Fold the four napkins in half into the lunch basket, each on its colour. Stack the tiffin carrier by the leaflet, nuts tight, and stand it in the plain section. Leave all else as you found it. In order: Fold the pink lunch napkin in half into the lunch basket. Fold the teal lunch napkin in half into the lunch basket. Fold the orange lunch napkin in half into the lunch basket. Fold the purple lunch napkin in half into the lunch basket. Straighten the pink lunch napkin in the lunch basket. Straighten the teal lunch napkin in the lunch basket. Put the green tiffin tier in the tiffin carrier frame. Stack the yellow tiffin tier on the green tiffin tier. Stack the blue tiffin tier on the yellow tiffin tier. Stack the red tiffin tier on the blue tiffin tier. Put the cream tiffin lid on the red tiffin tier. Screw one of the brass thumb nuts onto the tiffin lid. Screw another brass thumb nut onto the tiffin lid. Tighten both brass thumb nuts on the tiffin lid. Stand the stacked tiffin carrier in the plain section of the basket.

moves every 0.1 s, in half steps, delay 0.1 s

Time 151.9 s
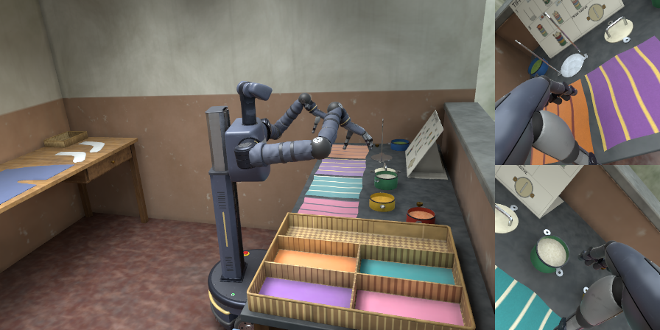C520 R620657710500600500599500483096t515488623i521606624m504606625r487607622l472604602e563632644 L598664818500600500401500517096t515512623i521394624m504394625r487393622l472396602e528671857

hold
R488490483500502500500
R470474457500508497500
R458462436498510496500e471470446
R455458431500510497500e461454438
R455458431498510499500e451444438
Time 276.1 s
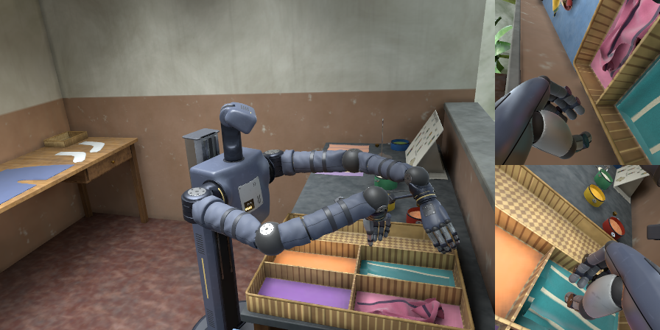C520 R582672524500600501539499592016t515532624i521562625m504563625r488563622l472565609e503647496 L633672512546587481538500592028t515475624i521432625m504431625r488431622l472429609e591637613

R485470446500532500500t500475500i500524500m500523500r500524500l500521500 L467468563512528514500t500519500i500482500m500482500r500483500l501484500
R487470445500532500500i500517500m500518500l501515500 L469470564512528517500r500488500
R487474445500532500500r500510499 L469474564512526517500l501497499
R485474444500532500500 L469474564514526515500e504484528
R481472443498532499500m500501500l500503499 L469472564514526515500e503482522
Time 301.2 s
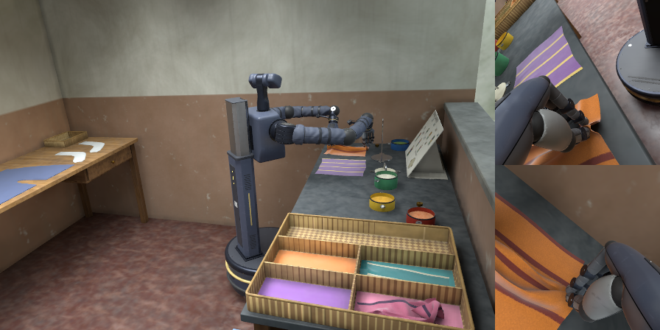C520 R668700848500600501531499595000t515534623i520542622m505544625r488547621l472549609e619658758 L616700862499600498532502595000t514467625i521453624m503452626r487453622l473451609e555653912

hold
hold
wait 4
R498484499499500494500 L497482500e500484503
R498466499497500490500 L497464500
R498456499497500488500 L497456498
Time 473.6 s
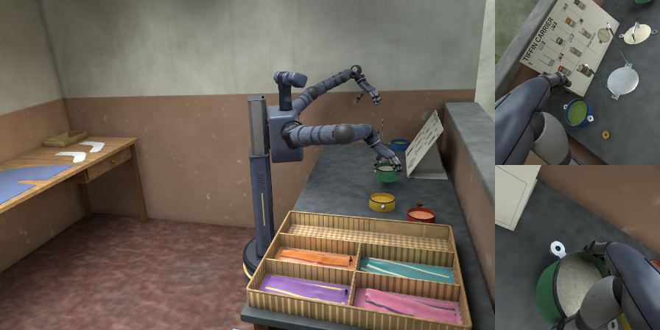C520 R658690714499600500582501443096t517491623i521610621m503611624r487608621l472605602e593624663 L675639867499600500444500583096t515528614i521379614m504378615r487378611l471382591e595624905

R514442531500488500500e509472514
R515436536498486499500e511470518
R514434535498484499500l500502499e510470517
R512434537500484500500e508472519
R512434537500486500500e509472522
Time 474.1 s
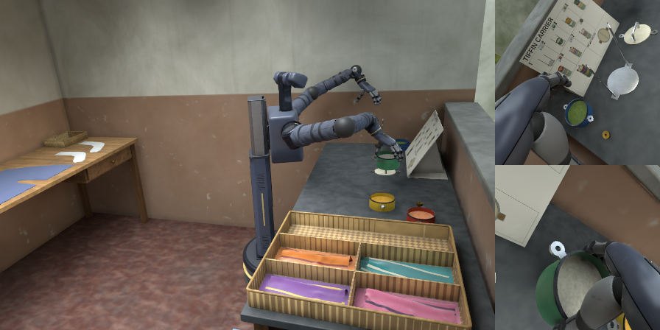C520 R661675721499600500587501451096t515491623i521610621m504611624r488608621l472602604e594617666 L675639867499600500444500583096t515528614i521379614m504378615r487378611l471382591e595623905

R513440545500486500500t494521502l500499500e516472529
R517444553500486500500e522470534
R518448559500486500500l500501500e525470539
R517448558500488500500t495520502l500504498e524472541
R517448553500488500500e520476540
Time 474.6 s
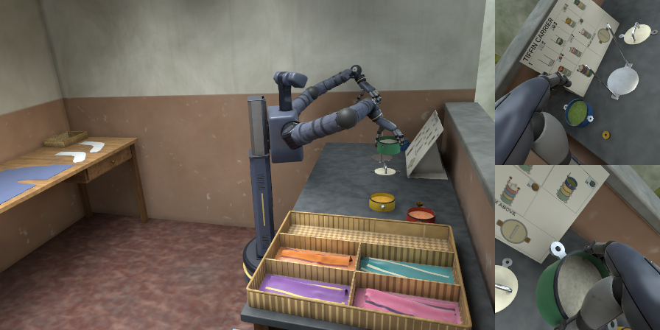C520 R666660734498600500593501463096t514491623i522610621m504611624r488608621l472603603e599610674 L675639867499600500444500583096t515528614i521379614m504378615r487378611l471382591e595623905

R519448552500486500500t496520502r501490503l500501500e518476539
R520448553500486500500l500498501e519476542
R519448557501486498500e519478544
R522458564501486498500e523482550
R524468571500484500500t496519502r501489503l500501499e526486555
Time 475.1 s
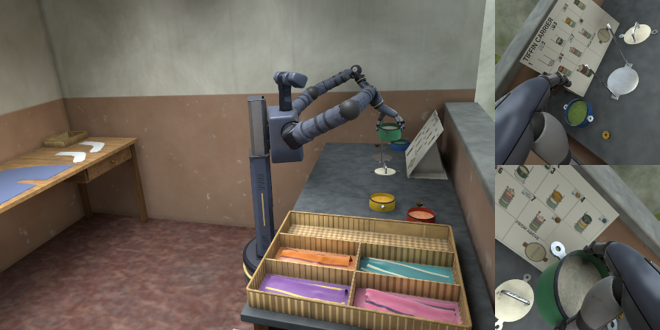C520 R671647748498600500597502475096t514491623i521610621m504611624r488608621l472604602e605603686 L675639867499600500444500583096t515528614i521379614m504378615r487378611l471382591e595624905

R523474575500482500500e528490559
R523474575500482500500e525492559
R522474574501482498500e521492561
R522474574501484498500t496519502i497485505m501481502r502488503l500501500
R519480574501488498500
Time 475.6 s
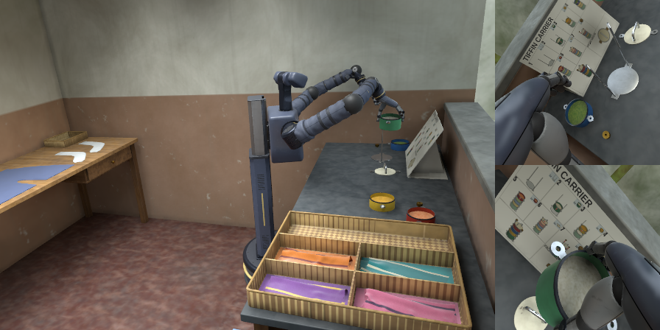C520 R677640768497600499600503491096t514491623i521610621m504611624r488608621l472605601e612601702 L675639867499600500444500583096t515528614i521379614m504378615r487378611l471382591e595624905

R517488578500492500500
R515496579498494499500i498483504m502482502l500498501
R515498579500494497500
R515498576501494498500e509504574
R513498575500492500500e505504576
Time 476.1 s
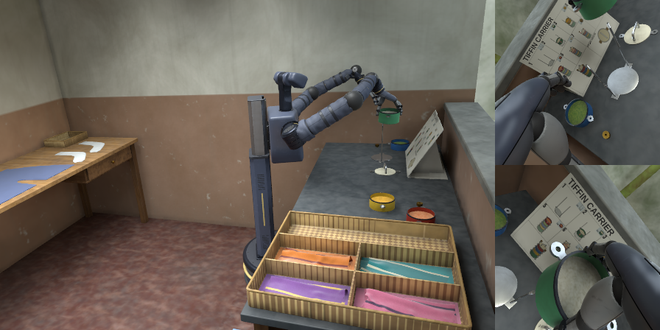C520 R682638789498600499600502499096t515491623i521609621m504610625r488607621l472604602e617602721 L675639867499600500444500583096t515528614i521379614m504378615r487378611l471382591e595624905

R515496576500492500500t497519502i498485504r502488503l500502499e506514582
R515498574501494498500e507528580
R513504555e505528564
R512508537m502482502l500498501e501518546
R511510526e499512534
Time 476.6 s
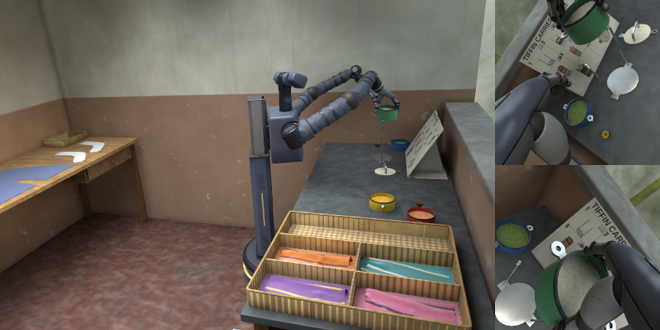C520 R687638809497600499600503505096t516490623i521609621m504610625r488607622l472606601e618607742 L675639868499600499444500583096t515528614i521379614m504378615r487378611l471382591e595624905

R506514522e498512529
R502524514t495520502l500501499e503512512
R501536506e509514494
R501542498
R500540497500500500500
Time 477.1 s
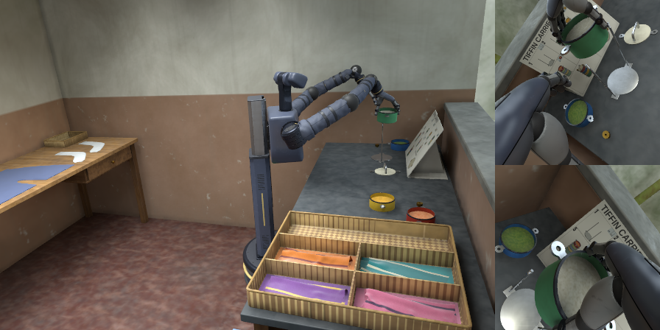C520 R689645814498600499600502505096t516490623i521609621m504610625r488607622l472604602e619610747 L675639867499600499444500583096t515528614i521379614m504378615r487378611l471382591e595624905

R498540499e514530488
R498538503
R499524502
hold
Rt494520502l500501500
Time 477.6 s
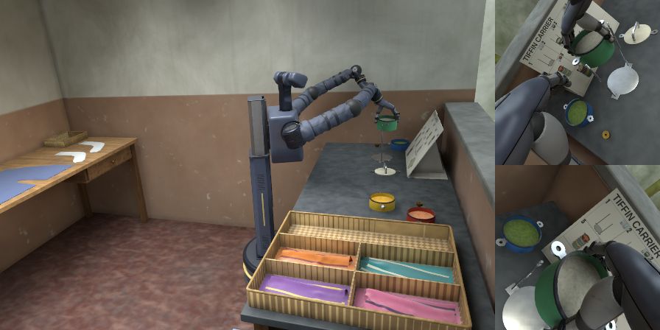C520 R689656814498600499600502505096t516490623i521609621m504610625r488607622l472605601e622616744 L676639867499600499444500583096t515528614i521379614m504378615r487378611l471382591e595624905

hold
hold
Rl500498501
R496494499498500499500
R490492500492498497500
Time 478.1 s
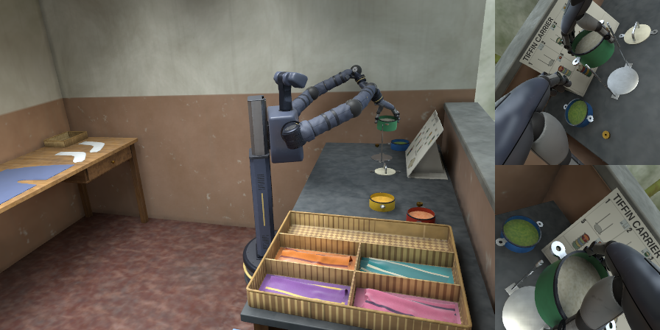C520 R689655814498600499600502505096t516490623i521609621m504610625r488607622l472605602e622616744 L676639867499600499444500583096t515528614i521379614m504378615r487378611l471382591e595624905

R487490500490496497500
R488490503490496497500t493520502i499486504l500501499
R488492503492498497500
R484496505
R482498504497500500500
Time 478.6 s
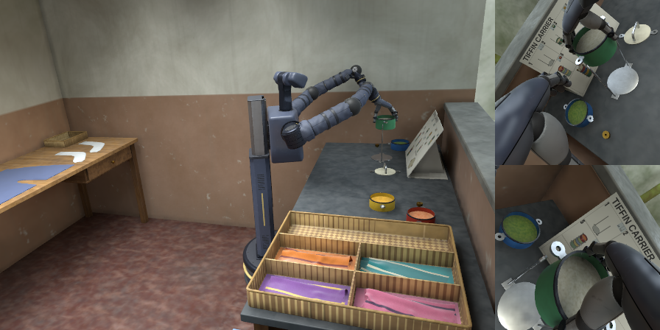C520 R686654814501600492600500507096t515490623i521609621m504610625r488607622l471605601e621615746 L675639867499600499444500583096t515528614i521379614m504378615r487378611l471382591e595624905

R480500503
R485500504500500500500
R492498501
hold
hold
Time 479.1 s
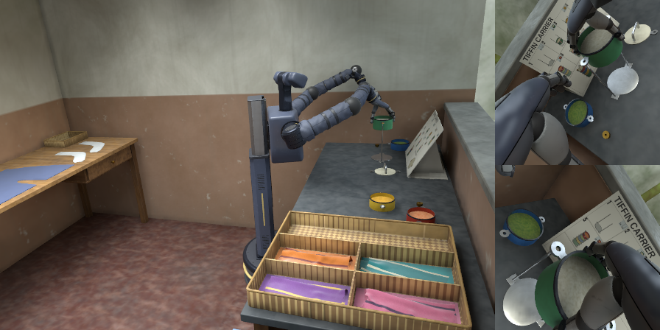C520 R683655815500600491600500507096t515490623i521609621m504610625r488607622l471605601e621614745 L675639867499600499444500583096t515528614i521379614m504378615r487378611l471382591e595624905

hold
R499500502
R500504503
R502504501498502499500e505514504
R502504501t495521502i498486504m502483502e506518502
Re502510501
hold
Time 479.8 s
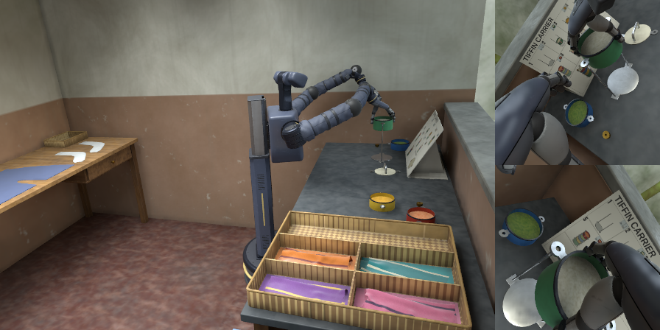C520 R683656815501600491600500506096t515490623i521609621m504610625r488607622l471605601e622616745 L675639867499600499444500583096t515528614i521379614m504378615r487378611l471382591e595623905

hold
hold
R500496500
hold
R500498500
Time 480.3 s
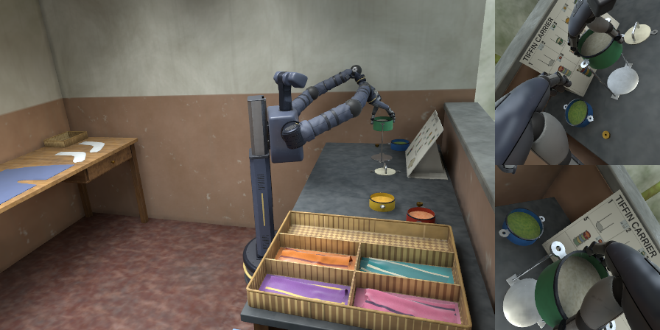C520 R683656815501600490600500506096t515490623i521609621m504610625r488607622l471605601e622617746 L675639867499600499444500583096t515528614i521379614m504378615r487378611l471382591e595623905

R498502499501500498500
R498504499
R498504499
R499504502
R500504500
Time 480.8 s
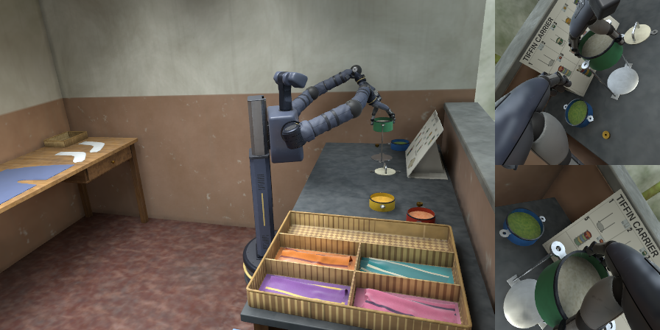C520 R683657815501600491600499506096t515490623i521609621m504610625r488607622l471605601e622617745 L675639867499600499444500583096t515528614i521379614m504378615r487378611l471382591e595623905

R498504499
R498504499
R498504499
R498502499
R498500499
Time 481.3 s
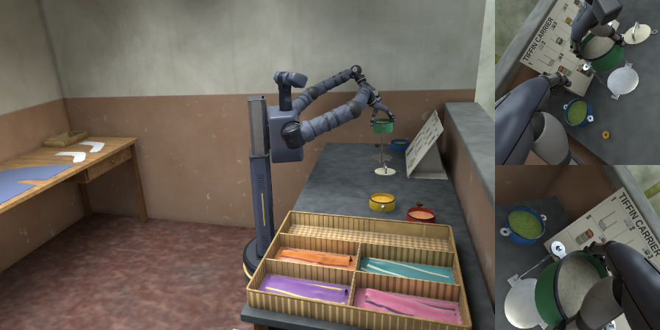C520 R683659815501600491600499506096t515490623i521609621m504610625r488607622l471605601e623618745 L675639867499600499444500583096t515528614i521379614m504378615r487378611l471382591e595623905

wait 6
R497496500
hold
hold
hold
R498514499
R498532499
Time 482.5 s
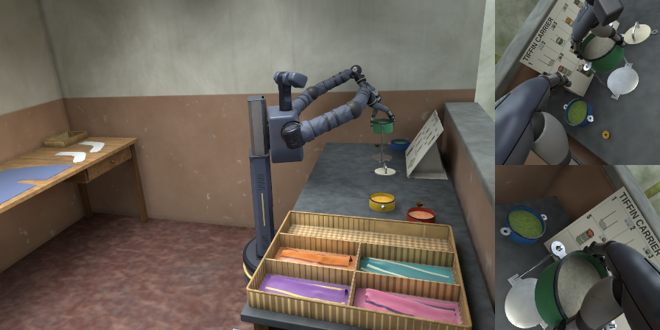C520 R683660815501600491600499506096t515490623i521609621m504610625r488607622l471605601e623618745 L675639867499600499444500583096t515528614i521379614m504378615r487378611l471382591e595623905

R500540500
R500540500
R498538499e508534496
R498538499
R498540499
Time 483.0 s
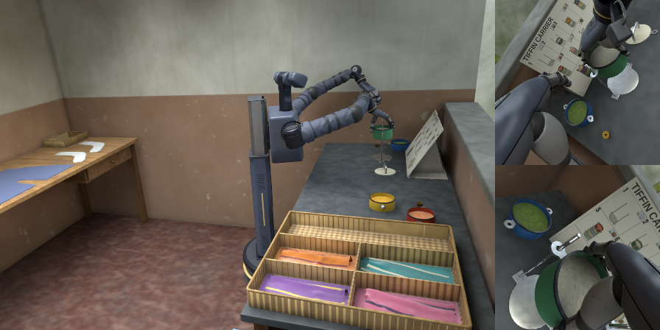C520 R683670816501600491600499506096t515490623i521609621m504610625r488607622l471605601e625625744 L675639867499600499444500583096t515528614i521379614m504378615r487378611l471382591e595624905

R497540500
R497540500
R499540502499500502500
R499540502e504540501
R499540502
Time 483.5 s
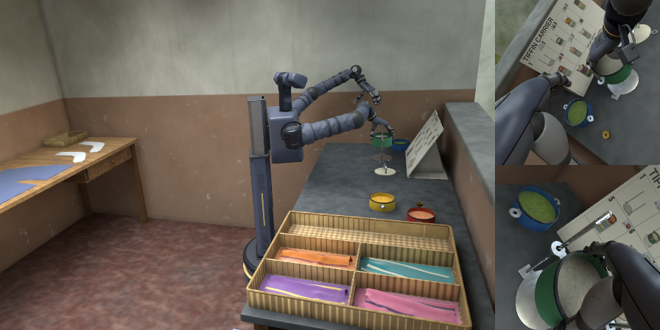C520 R683682816501600491600500506096t515490623i521609621m504610625r488607622l471605601e626632743 L675639867499600499444500583096t515528614i521379614m504378615r487378611l471382591e595624904

R499540502
R500538500
R498538499t496521502i498485504m502482502
R497536500
R497526500e500528500 Le500498500
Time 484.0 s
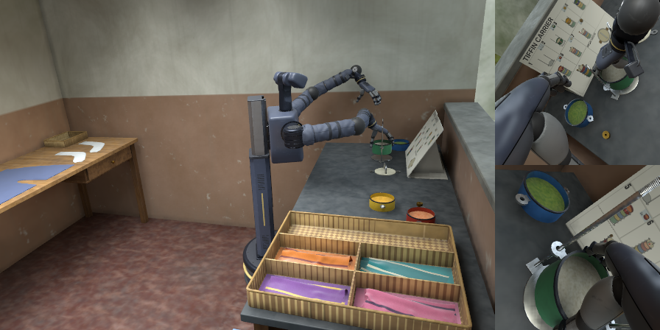C520 R683693816500600491600500506096t515490623i521609621m504610625r488607622l471605601e627641743 L675639867499600499444500583096t515528614i521379614m504378615r487378611l471382591e595624905

R499514502e500526500 Le500496500
R499510502
R499510502
hold
hold
